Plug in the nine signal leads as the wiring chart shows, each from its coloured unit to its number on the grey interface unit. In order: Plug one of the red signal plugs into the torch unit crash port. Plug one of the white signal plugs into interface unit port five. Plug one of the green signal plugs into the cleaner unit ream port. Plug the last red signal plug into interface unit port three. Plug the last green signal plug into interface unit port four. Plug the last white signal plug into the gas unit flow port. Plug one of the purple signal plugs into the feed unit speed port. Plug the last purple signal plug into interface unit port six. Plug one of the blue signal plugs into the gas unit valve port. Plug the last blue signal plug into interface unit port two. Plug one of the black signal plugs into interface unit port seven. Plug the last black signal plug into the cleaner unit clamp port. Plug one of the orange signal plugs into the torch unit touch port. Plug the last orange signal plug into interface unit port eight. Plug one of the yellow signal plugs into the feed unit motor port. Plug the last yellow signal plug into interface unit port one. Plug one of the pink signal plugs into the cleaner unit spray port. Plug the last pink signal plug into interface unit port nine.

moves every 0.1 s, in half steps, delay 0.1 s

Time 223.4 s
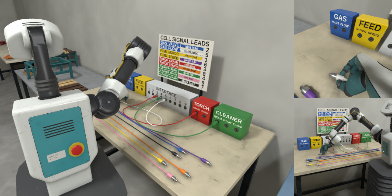C524 R446642557459587529558500582004t516534623i516560624m507544565r490541558l479541553e485541484

Rt500509498i502491498m500501498
R499496497t500511496i502489496r499501499l500501499
Rt500513495i502487495
R499494497t500511496i501490496m500500499r499501499
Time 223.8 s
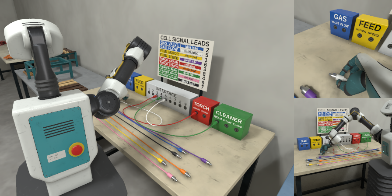C524 R446641557459587529558500582003t516534623i516559624m507545563r490542557l478542551e485541484

Rt500506499i501495499r500501499
hold
hold
Rt501508498i501492498r500501500
